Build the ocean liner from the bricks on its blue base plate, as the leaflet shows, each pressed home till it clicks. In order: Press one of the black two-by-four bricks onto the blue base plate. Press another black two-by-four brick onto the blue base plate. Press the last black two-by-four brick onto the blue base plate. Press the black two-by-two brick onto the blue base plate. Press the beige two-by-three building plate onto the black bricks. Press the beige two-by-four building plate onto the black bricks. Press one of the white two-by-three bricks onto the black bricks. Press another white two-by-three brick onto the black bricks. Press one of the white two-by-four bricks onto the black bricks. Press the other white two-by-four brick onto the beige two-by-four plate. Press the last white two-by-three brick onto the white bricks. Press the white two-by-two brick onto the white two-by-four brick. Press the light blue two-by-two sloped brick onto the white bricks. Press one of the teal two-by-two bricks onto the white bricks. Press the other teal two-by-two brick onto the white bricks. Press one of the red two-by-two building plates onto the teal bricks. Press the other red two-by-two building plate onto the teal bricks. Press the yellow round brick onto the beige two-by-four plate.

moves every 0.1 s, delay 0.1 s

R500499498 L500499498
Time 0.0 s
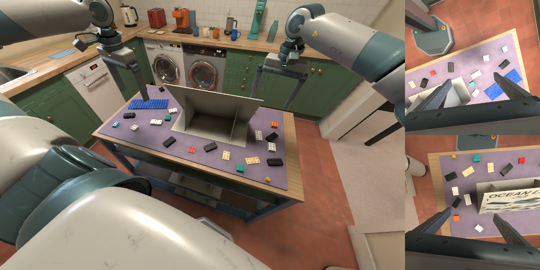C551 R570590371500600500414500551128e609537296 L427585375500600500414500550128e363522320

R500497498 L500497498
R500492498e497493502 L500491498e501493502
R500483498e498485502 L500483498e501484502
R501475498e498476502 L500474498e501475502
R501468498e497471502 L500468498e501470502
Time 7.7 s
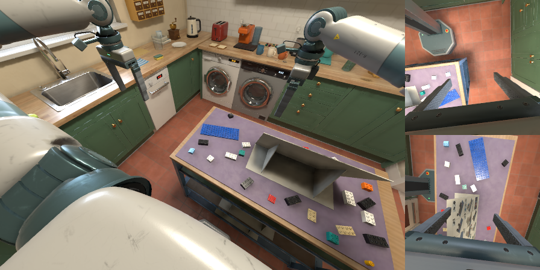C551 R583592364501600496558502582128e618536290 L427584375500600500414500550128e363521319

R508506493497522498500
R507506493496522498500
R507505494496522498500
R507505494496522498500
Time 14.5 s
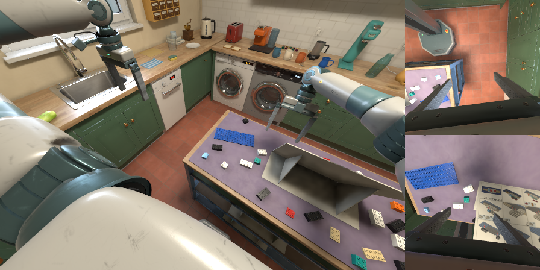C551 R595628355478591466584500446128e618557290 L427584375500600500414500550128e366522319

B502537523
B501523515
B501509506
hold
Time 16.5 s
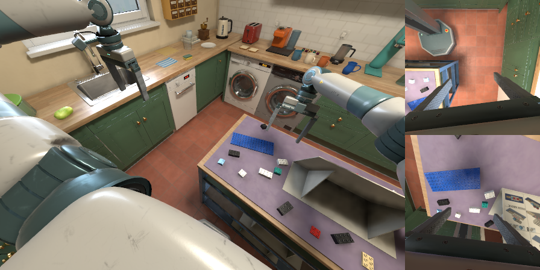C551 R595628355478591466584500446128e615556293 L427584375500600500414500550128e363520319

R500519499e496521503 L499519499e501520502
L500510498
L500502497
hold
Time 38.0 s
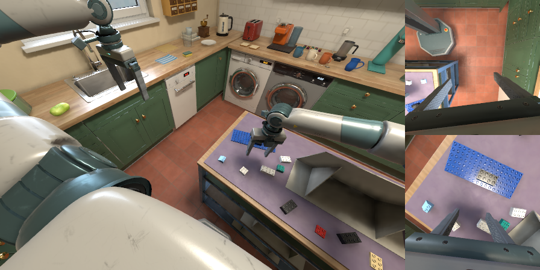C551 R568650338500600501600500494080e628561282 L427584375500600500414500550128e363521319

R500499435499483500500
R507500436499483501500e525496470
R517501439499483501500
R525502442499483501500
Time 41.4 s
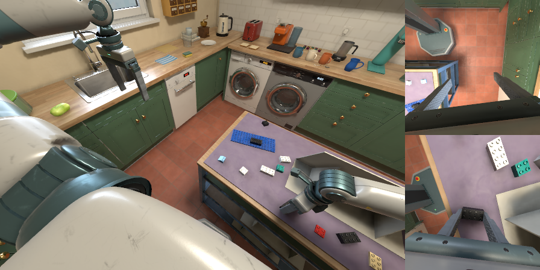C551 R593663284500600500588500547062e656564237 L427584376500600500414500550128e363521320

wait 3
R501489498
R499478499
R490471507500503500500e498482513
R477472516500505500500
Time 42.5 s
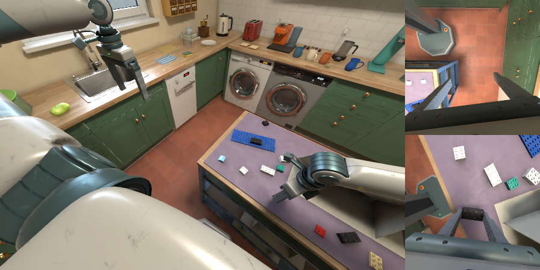C551 R581651293500600500593500538062e652558249 L427584376500600500414500550128e363521320

R468494551501514501500
R471495552501515500500
R476495553501515500500
R483496554501515500500
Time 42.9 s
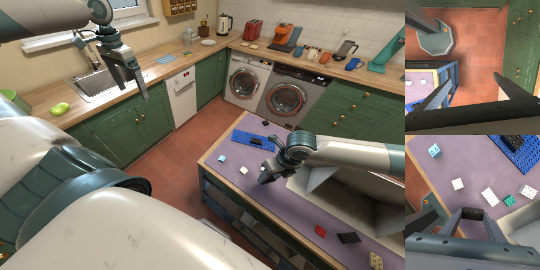C551 R571649310500600499598500522062e642559266 L427584375500600500414500550128e363521320

R492497556501515500500e475500530
R499498557501515500500
R506498558501515500500
R509498559501515500500
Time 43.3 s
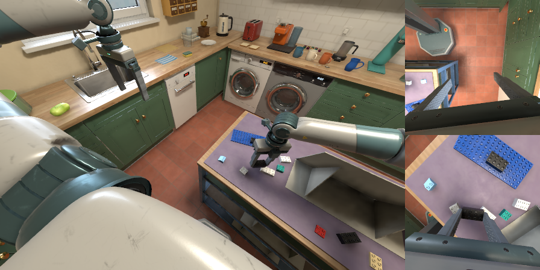C551 R568649330500600499600500504062e633560278 L427584375500600500414500550128e363521320

R510498561502515500500
R510499561502515500500
R512499560501515499500
R516499558501514499500
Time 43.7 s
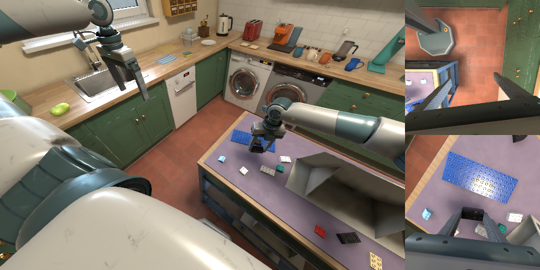C551 R570649351499600499599501486062e624561285 L427584375500600500414500550128e363521320

R520499556501512499500
R524502554501510499500
R524510547501508499500
R521519538501507499500
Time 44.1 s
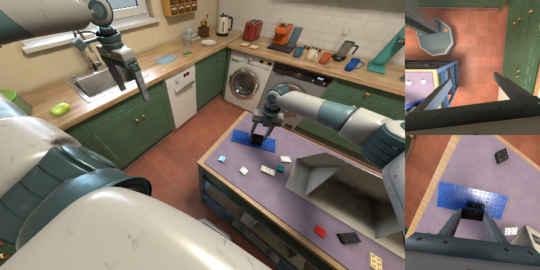C551 R577649370499600498596500472062e613563294 L427584375500600500414500550128e363521319

R514525523502504499500
R508526510
R504518502
R502510498
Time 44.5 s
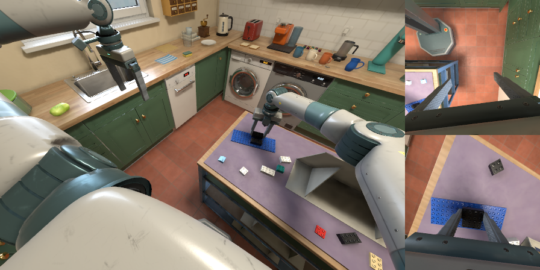C551 R581658378500600499594500467062e604569298 L427584375500600500414500550128e363521319

hold
hold
hold
R499498495
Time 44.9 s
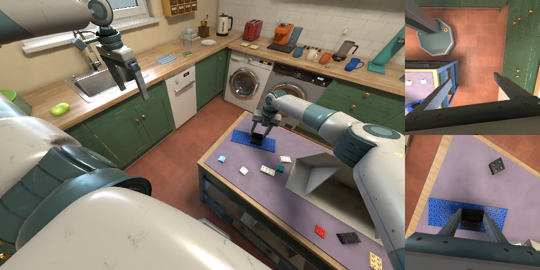C551 R581659379500600500595500467062e603571298 L427584375500600500414500550128e363521319

R498497492499501500500
R498497492
R499498494
R500500497500500500500
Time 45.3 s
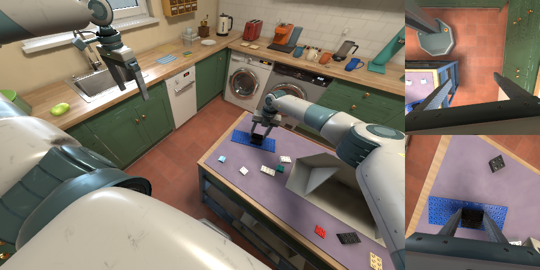C551 R581659377500600499594500467062e604570298 L427584375500600500414500550128e363521319

R500501498
R500501498
R500501498
hold
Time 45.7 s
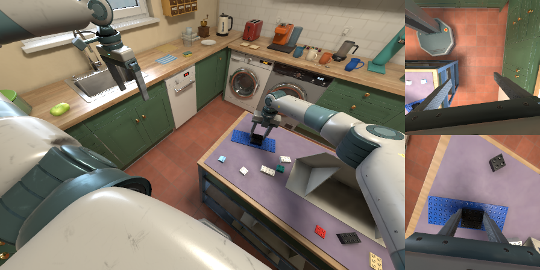C551 R581659377500600499594500467062e604570298 L427584375500600500414500550128e363521319

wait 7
R501498498
hold
R501499498501500500500
R501501498
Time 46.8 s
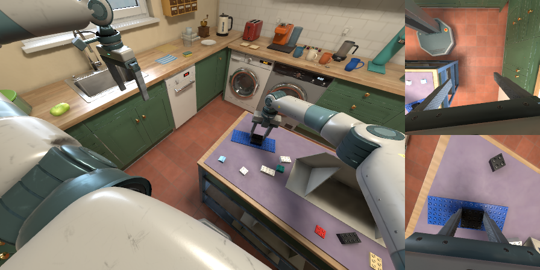C551 R581660376500600499594500467062e605571298 L427584375500600500414500550128e363521319

hold
hold
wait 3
R501499499
R501498500
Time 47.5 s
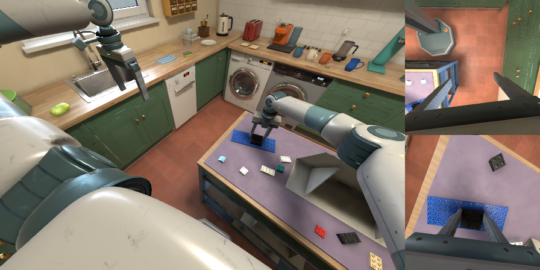C551 R581660376500600500594500467062e605571297 L427584375500600500414500550128e363521319

hold
hold
hold
R500499499500500500514
R500499498500500500510
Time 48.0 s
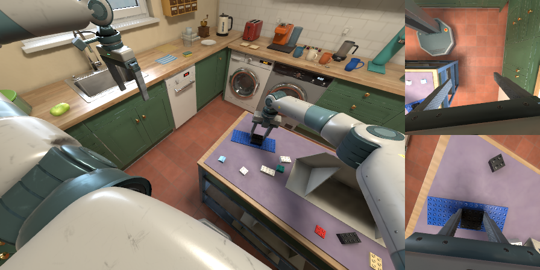C551 R581660377500600500594500467062e605571297 L427584375500600500414500550128e363521319

hold
hold
hold
R500498499
R500496499
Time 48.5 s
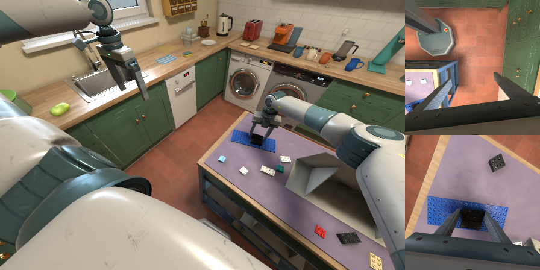C551 R581660377500600500594500467072e605571298 L427584375500600500414500550128e363521319

R499493498
R499489497
R500487497
R501488498
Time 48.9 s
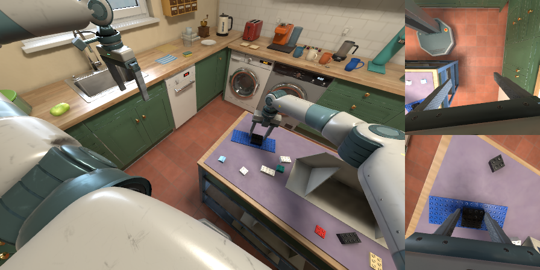C551 R581658377500600500594500467072e605570297 L427584375500600500414500550128e363521319

R500492498
hold
hold
hold
R501499500500500501460
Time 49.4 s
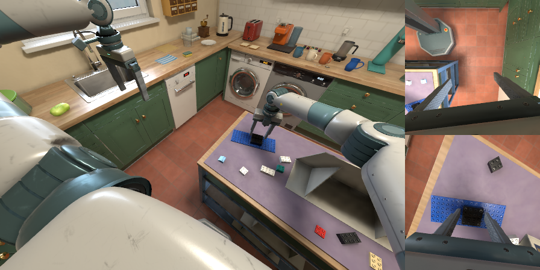C551 R581656377500600500594500467072e606568297 L427584375500600500414500550128e363521319

R501499500501500501460
R501499500501500501460
R501499499501500500468
R500499499500500500500
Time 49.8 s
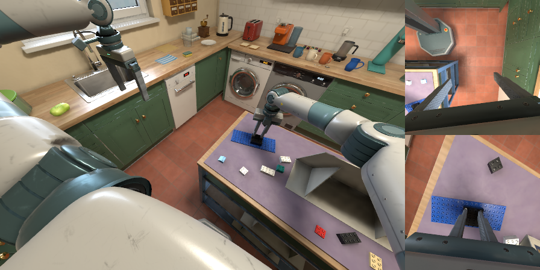C551 R581656377499600500594501467021e606568297 L427584375500600500414500550128e363521319

hold
R500500499
R501502499
R501504498
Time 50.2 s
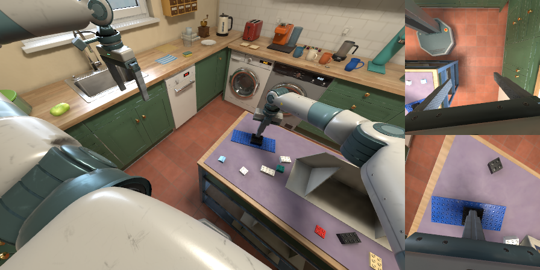C551 R581656377499600500594501467000e606568297 L427584375500600500414500550128e363521319

R501505498
R501507498
R501510498
R501513498
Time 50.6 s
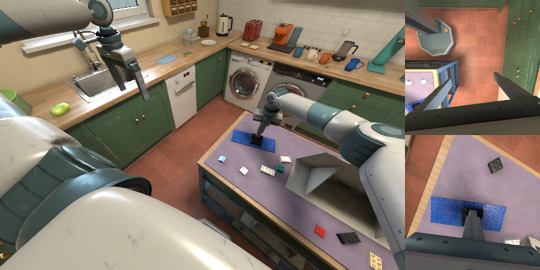C551 R581656378499600500594501467000e606569298 L427584375500600500414500550128e363521320

R501517498
R502520498
R502522498
R502523498
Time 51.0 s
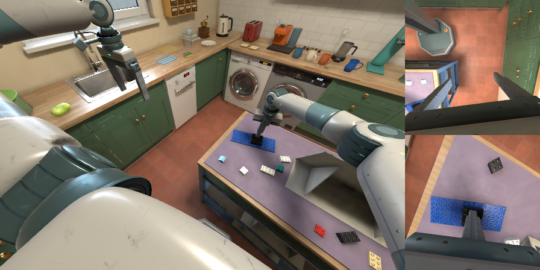C551 R582657379500600500594500467000e605570299 L428584376500600500414500550128e364521321

hold
hold
R502518498
R502514498
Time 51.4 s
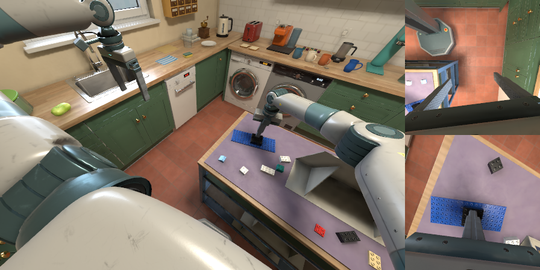C551 R582657379500600500594500467000e605570300 L428584376500600500414500550128e364521322

R502509498
R501505497
R501504497
hold
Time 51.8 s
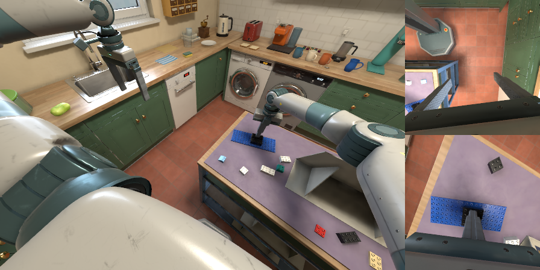C551 R582656378499600500594500467000e605569299 L428584376500600500414500550128e364521321

R501504496
hold
hold
hold
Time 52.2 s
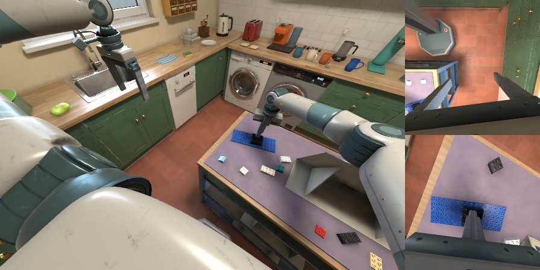C551 R581656377500600500594501467000e606569298 L427584375500600500414500550128e363521320

R500503496
R500502495
hold
R499502495
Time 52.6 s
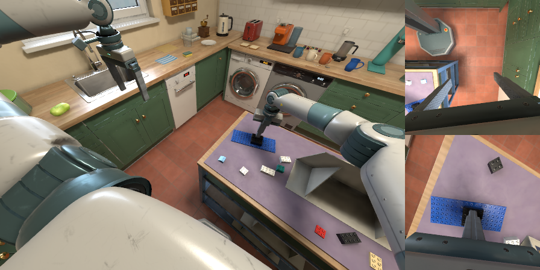C551 R581656377500600500594501467000e606569297 L427584375500600500414500550128e363521320

hold
R499502496
hold
hold
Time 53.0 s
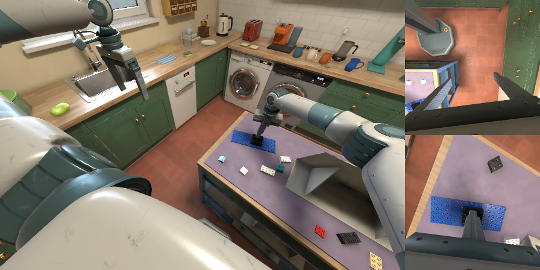C551 R581656376500600500594500467000e607569297 L427584375500600500414500550128e363521319

hold
R500497497
R500493497
R501492498
hold
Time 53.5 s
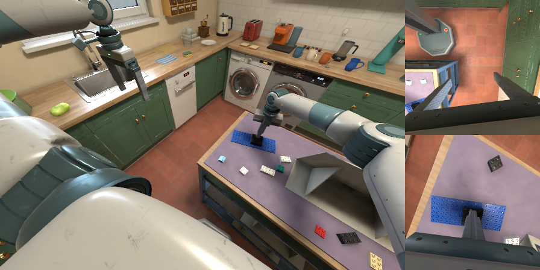C551 R581655376500600500594500467000e607568297 L427584375500600500414500550128e363521319

hold
hold
hold
R500499499500500500540
R500499499500500500540
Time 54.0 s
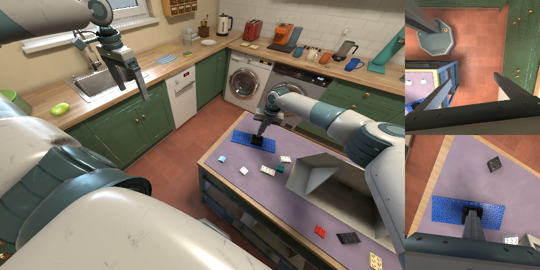C551 R581655376499600500594501467000e607568297 L427584375500600500414500550128e363521319

R500499498500500500540
R500499498500500500534
hold
hold
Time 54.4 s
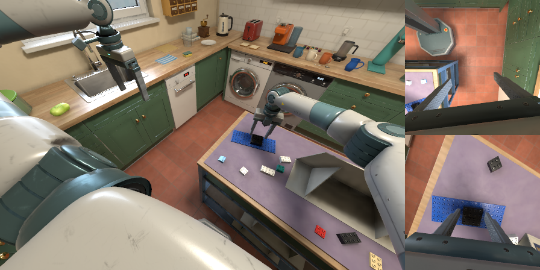C551 R581655376499600500594501467073e607568297 L427584375500600500414500550128e363521319

hold
R501500499
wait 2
R500501499
R500505499
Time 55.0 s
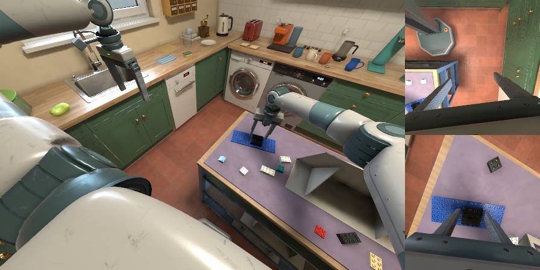C551 R581655376499600500594501467073e607568297 L427584375500600500414500550128e363521319

R500509499
R500511499
R500510499
R500507499
